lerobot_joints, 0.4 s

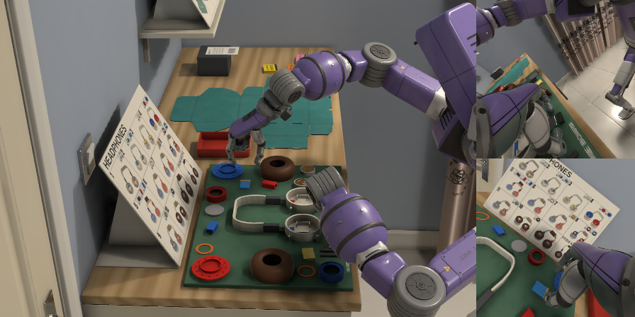R joints -33 147 72 79 85 -63 46, 667 -143 89, 0 0 -100, 100 6 0, 28, tips 15 17 124, 15 76 126, 6 44 74, -10 40 66. L joints 103 44 -57 108 106 -83 -38, 443 79 14, 0 0 -100, 17 99 0, 21, tips 16 -21 106, 17 -72 108, 6 -43 74, -10 -40 66. Torso joints 355. Base. Camera 537 1467 988, 8 -87 -48, -100 -8 -3
{"right_j1.pos": -33.5, "right_j2.pos": 146.8, "right_j3.pos": 72.0, "right_j4.pos": 79.3, "right_j5.pos": 85.3, "right_j6.pos": -62.6, "right_j7.pos": 46.0, "right_grip.pos": 29, "right_thumb_x.pos": 14.9, "right_thumb_y.pos": 17.1, "right_thumb_z.pos": 123.9, "right_index_x.pos": 14.9, "right_index_y.pos": 76.3, "right_index_z.pos": 125.7, "right_middle_x.pos": 6.0, "right_middle_y.pos": 43.6, "right_middle_z.pos": 74.2, "right_ring_x.pos": -10.1, "right_ring_y.pos": 40.2, "right_ring_z.pos": 65.7, "left_j1.pos": 102.7, "left_j2.pos": 44.3, "left_j3.pos": -56.7, "left_j4.pos": 108.3, "left_j5.pos": 106.2, "left_j6.pos": -83.4, "left_j7.pos": -37.5, "left_grip.pos": 22, "left_thumb_x.pos": 16.3, "left_thumb_y.pos": -21.5, "left_thumb_z.pos": 106.2, "left_index_x.pos": 16.7, "left_index_y.pos": -72.4, "left_index_z.pos": 107.5, "left_middle_x.pos": 6.0, "left_middle_y.pos": -43.4, "left_middle_z.pos": 74.4, "left_ring_x.pos": -10.0, "left_ring_y.pos": -40.3, "left_ring_z.pos": 66.3, "t1.pos": 355.2, "forward.pos": 0.0, "left.pos": 0.0, "turn_left.pos": 0.0}

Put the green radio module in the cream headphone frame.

{"right_j1.pos": -33.5, "right_j2.pos": 146.8, "right_j3.pos": 72.0, "right_j4.pos": 79.3, "right_j5.pos": 85.3, "right_j6.pos": -62.6, "right_j7.pos": 46.0, "right_grip.pos": 29, "right_thumb_x.pos": 14.8, "right_thumb_y.pos": 17.0, "right_thumb_z.pos": 123.9, "right_index_x.pos": 15.4, "right_index_y.pos": 76.4, "right_index_z.pos": 124.9, "right_middle_x.pos": 6.0, "right_middle_y.pos": 43.0, "right_middle_z.pos": 74.2, "right_ring_x.pos": -9.3, "right_ring_y.pos": 40.3, "right_ring_z.pos": 65.8, "left_j1.pos": 102.4, "left_j2.pos": 44.3, "left_j3.pos": -56.7, "left_j4.pos": 108.4, "left_j5.pos": 106.0, "left_j6.pos": -83.2, "left_j7.pos": -37.7, "left_grip.pos": 22, "left_thumb_x.pos": 16.3, "left_thumb_y.pos": -21.4, "left_thumb_z.pos": 106.2, "left_index_x.pos": 16.7, "left_index_y.pos": -72.5, "left_index_z.pos": 107.5, "left_middle_x.pos": 5.7, "left_middle_y.pos": -43.5, "left_middle_z.pos": 73.7, "left_ring_x.pos": -10.0, "left_ring_y.pos": -40.3, "left_ring_z.pos": 66.4, "t1.pos": 355.2, "forward.pos": 0.0, "left.pos": 0.1, "turn_left.pos": 0.0}
